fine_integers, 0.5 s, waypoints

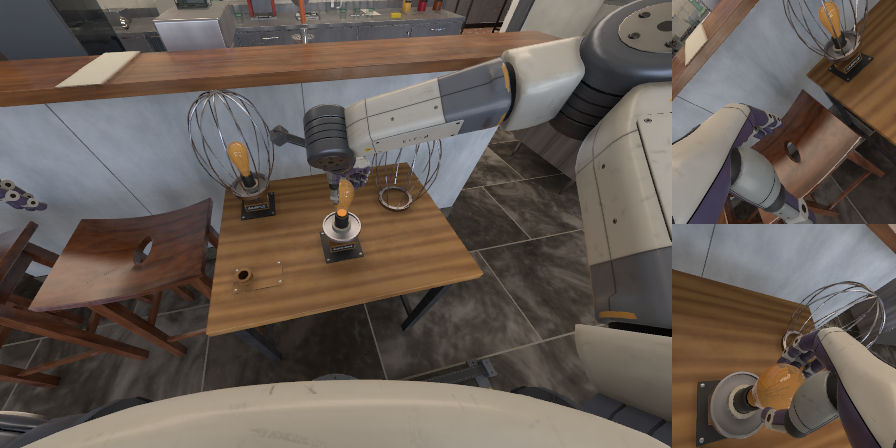R 531 -23 233, 0 0 -100, 92 -39 0, 50, tips 16 14 125, 22 79 126, 4 80 126, -12 73 122, -28 75 110. L 338 495 336, 0 0 -100, -100 0 0, 96, tips 15 12 123, 21 -106 124, 4 -106 125, -13 -107 122, -28 -104 102. Base. Head -1 51. Camera 126 -1 605, 63 -1 -78, -2 -100 0
53104,-2321,23299,-26183,-17290,-2,5043,1596,1410,12464,2156,7898,12570,380,8010,12590,-1237,7339,12205,-2763,7504,10951,33751,49524,33605,22213,-22211,-7,9600,1500,1197,12309,2112,-10565,12424,397,-10618,12530,-1257,-10691,12154,-2816,-10436,10223,0,0,0,-224,8910

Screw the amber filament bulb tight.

53097,-2826,23169,-31360,-1718,65,3582,1605,3371,12149,2093,6725,12433,409,7062,12425,-1237,7318,12205,-2757,7481,10951,33764,49453,33646,22217,-22215,8,9600,1500,1197,12309,2112,-10564,12424,397,-10618,12530,-1257,-10691,12154,-2816,-10436,10223,-1,12,-2,-222,8909
